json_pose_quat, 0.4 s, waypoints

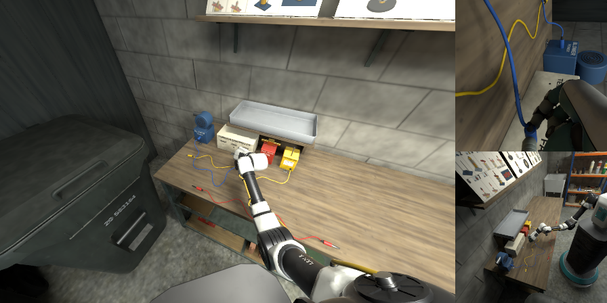R 659 -283 62, 57 -49 -66, 65 76 -2, 3, tips 18 34 106, 18 58 108, 7 45 62, -10 43 56, -22 42 51. Base. Camera 97 -26 676, 70 -20 -68, -27 -96 1
{"arm": {"position": [0.659, -0.283, 0.062], "rotation": [0.385, 0.311, 0.856, -0.149], "gripper": 0.003, "thumb": [0.018, 0.034, 0.106], "index": [0.018, 0.058, 0.108], "middle": [0.007, 0.045, 0.062], "ring": [-0.010, 0.043, 0.056], "little": [-0.022, 0.042, 0.051]}, "base": [0.000, 0.000, 0.000]}

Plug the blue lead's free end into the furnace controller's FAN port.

{"arm": {"position": [0.695, -0.295, 0.040], "rotation": [0.397, 0.306, 0.853, -0.145], "gripper": 0.000, "thumb": [0.018, 0.042, 0.101], "index": [0.020, 0.049, 0.102]}}
